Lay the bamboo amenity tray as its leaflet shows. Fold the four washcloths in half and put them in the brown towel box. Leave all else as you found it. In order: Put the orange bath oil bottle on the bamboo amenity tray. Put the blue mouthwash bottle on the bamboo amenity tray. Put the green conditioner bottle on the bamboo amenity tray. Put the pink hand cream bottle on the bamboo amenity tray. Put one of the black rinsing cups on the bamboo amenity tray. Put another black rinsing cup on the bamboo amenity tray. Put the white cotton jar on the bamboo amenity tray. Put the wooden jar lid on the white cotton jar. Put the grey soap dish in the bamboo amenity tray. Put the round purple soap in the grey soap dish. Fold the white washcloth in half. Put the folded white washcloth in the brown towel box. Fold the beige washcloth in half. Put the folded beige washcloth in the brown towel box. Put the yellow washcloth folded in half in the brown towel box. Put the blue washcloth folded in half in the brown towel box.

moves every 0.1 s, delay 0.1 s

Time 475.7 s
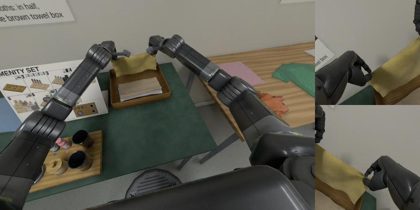C553 R492595418472586542463450579000t515538623i516556625m507545562r490543556l478542551e571579323 L443595406496586551513551415000t513464624i517450624m507455562r490457556l478458551e412586291 E488552

R495509521504500502500 L494510519504500500500
R496510519 L495510518504500501500
R495511516503501501500 L496511516503500501500
R496511513 L497511513502500500500
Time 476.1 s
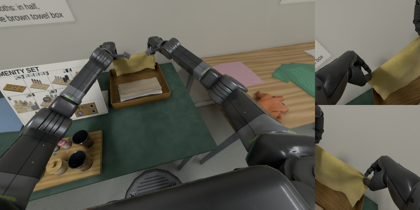C553 R490600426470584545464447576000t515538623i516556625m507545562r490543556l478542551e563579324 L441599414496584555513555417000t513464624i517450625m507455562r490457556l478458551e417586293 E488552

R496511511502500501500 L497511511
R497510510 L498510509
R497509507 L498510507501500500500
R498509504 L499509505
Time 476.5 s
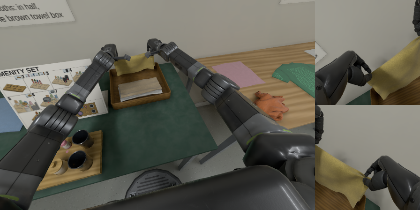C553 R489605432469583547465445575000t515538623i516556625m507545562r490543556l478542551e556578325 L440605419496583556513556418000t513464624i517450625m507455562r490457556l478458551e421585295 E488552

R499509502 L498509503
R499507501 L499507502
R500506500 L499506501
L500503500
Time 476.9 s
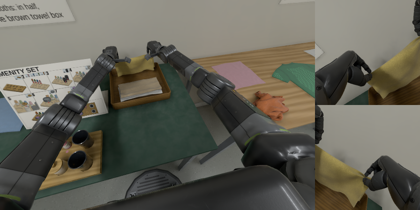C553 R488609433469583547465444575000t515538623i516556625m507545562r490543556l478542551e551577325 L439609421496583556513556418000t513464624i517450625m507455562r490457556l478458551e424585296 E488552

R500500499
hold
hold
hold
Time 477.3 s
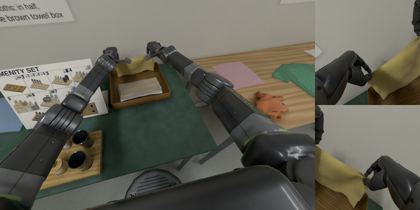C553 R488610434469583547465445575000t515538623i516556625m507545562r490543556l478542551e550577325 L439609421496583556513556418000t513464624i517450625m507455562r490457556l478458551e424585296 E488552

hold
R500498497
R500498496
hold
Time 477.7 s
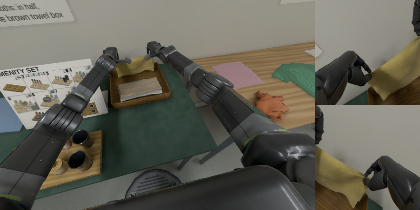C553 R488610434469583547465444575000t515538623i516556625m507545562r490543556l478542551e550577325 L439609421496583556513556418000t513464624i517450625m507455562r490457556l478458551e424585296 E488552

R500498496
hold
hold
hold
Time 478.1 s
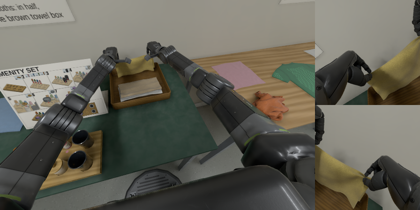C553 R488609433469583547465444575000t515538623i516556625m507545562r490543556l478542551e551577325 L439609421496583556513556418000t513464624i517450625m507455562r490457556l478458551e424585296 E488552

R500500497
R500503497 L500502498
R501506497 L500505498
R501510496 L500510497
R501512495499500500500 L500512496499499500500
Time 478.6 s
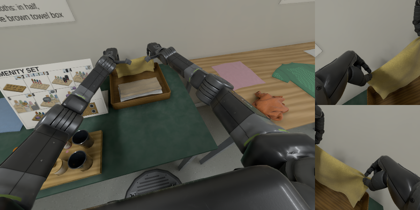C553 R488612433469583547465445575000t515538623i516556625m507545562r490543556l478542551e551578325 L439611421496583556513556418000t513464624i517450625m507455562r490457556l478458551e425585296 E488552

R502513492498500499500 L501513492498499500500
R503511489498500498500 L503511488498500500500
R504508485497500498500 L504508484497500499500
R503505481496500499500 L504505483496500499500
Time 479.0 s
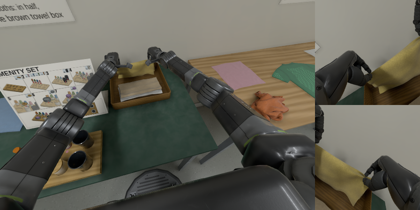C553 R489617430471585544464447577000t515538623i516556625m507545562r490543556l478542551e552581324 L440616418496584554513554417000t513464624i517450625m507455562r490457556l478458551e424589294 E488552

R504502480496500499500e520510496 L504503483496500499500e489505494
R505503480497500499500e519509495 L504502482496500500500e488505493
R506504480497500498500e518509495 L505503481497500500500e490506492
R505503479497500499500e516509494 L506502481497500499500
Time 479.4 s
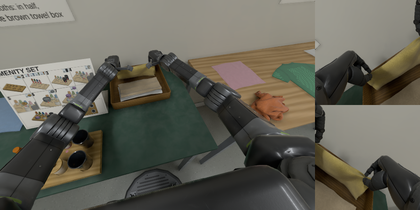C553 R491619423472587540463452579000t515538623i516556625m507545562r490543556l478542551e560586322 L441618411496587549514550414000t513464624i517450624m507455562r490457556l478458551e420592291 E488552

R505503479497500499500 L506503481497501499500
R505503481497500499500 L505504481496501499500
R504504483497500498500 L505505481496500500500
R503505484496500498500 L504507482496500500500
